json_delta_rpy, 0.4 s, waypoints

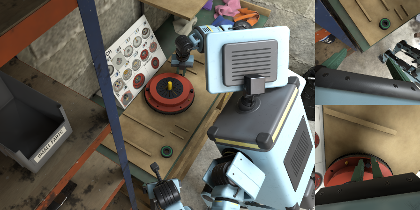R 540 -198 70, 0 0 -100, -87 -49 0, 21. L 289 398 154, 33 -35 -88, -72 -70 0, 110. Base. Camera 89 724 1237, 31 -48 -82, -84 -55 0

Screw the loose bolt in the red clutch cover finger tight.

{"right": {"position": {"x": 0.0, "y": 0.0, "z": 1.0}, "rotation": {"roll": 0.0, "pitch": 0.0, "yaw": 1.5}}, "left": {"position": {"x": -0.2, "y": 0.0, "z": 0.0}}}
